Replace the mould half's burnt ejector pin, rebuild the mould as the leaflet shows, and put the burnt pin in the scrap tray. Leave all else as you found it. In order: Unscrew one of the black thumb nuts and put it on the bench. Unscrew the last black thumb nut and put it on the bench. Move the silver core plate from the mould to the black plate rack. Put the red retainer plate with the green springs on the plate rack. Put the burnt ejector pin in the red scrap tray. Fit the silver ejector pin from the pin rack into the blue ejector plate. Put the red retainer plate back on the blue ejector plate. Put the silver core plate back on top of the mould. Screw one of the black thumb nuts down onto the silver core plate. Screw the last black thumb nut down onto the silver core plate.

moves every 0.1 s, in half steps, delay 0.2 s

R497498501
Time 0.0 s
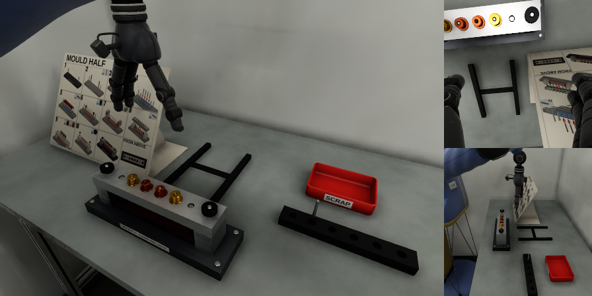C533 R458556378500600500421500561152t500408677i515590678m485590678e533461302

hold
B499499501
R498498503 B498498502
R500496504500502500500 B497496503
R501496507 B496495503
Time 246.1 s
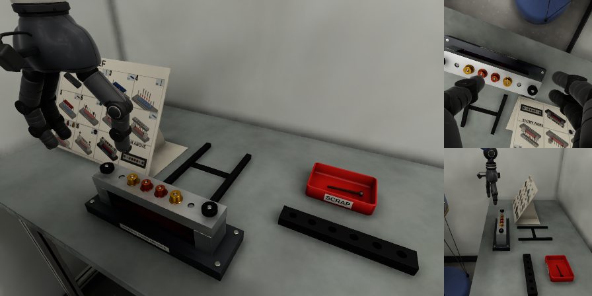C533 R445549338500600501402500522107t500434677i515564679m485564679e528435274

R514464450
R509478469
R503490487
hold
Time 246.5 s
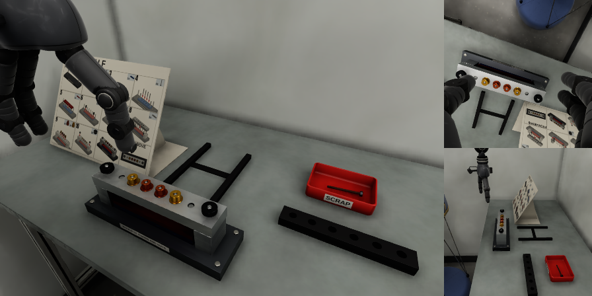C533 R449540325500600501402500522127t500424677i515574678m485575679e532431258

R497498498
hold
hold
hold
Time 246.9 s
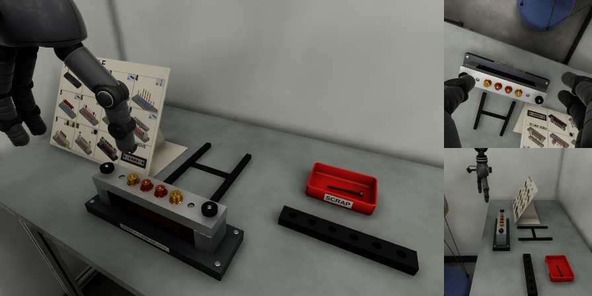C533 R450540324500600500402500522127t500424677i515574678m485575679e533431256

hold
hold
hold
hold
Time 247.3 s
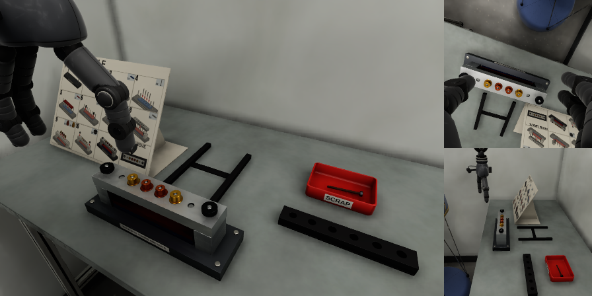C533 R450540324500600500402500522127t500424677i515574678m485575679e533431256

hold
hold
hold
hold
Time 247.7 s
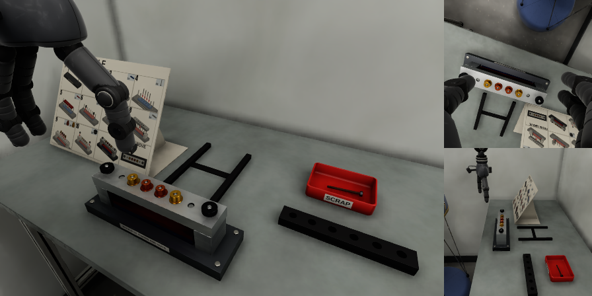C533 R450540324500600500402500522127t500424677i515574678m485575679e533431256

done
